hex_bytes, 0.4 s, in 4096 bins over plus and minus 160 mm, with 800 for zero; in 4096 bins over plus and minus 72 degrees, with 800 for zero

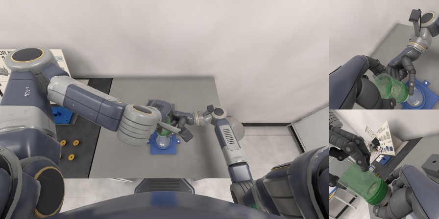R -3 550 218, -73 15 -66, -67 0 74, 30, tips 16 17 124, 15 78 125, 6 45 63, -10 43 56, -22 42 51. L -5 468 216, 0 100 0, -33 0 -94, 49, tips 15 -12 124, 24 -76 125, 6 -77 125, -10 -40 65, -21 -40 58. Base. Head 0 60. Camera 704, 0 87 50, 100 0 0

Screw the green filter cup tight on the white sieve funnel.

801802804800800800D977DF8017FF80080080080080080080080080080080080080082180B7FB7F9C36A9A80A76B7C88018677E280385F7E38018027DE80A7F27DE800800800800800
